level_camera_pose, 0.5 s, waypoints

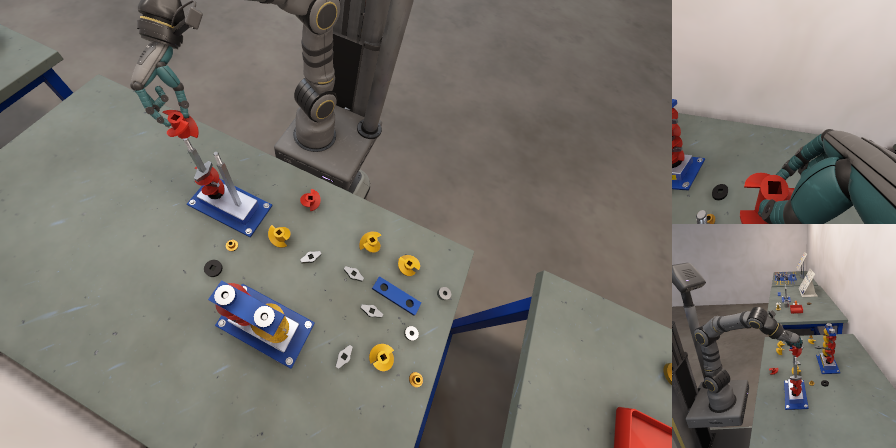R -260 435 407, 33 86 -39, -77 1 -63, 12, tips 13 23 104, 13 56 105, 5 38 53. Base. Camera 1502, 7 90 42, 100 -8 0
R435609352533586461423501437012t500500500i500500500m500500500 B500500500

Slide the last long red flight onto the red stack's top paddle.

R434627352529587459419500442000t502510498i502489497
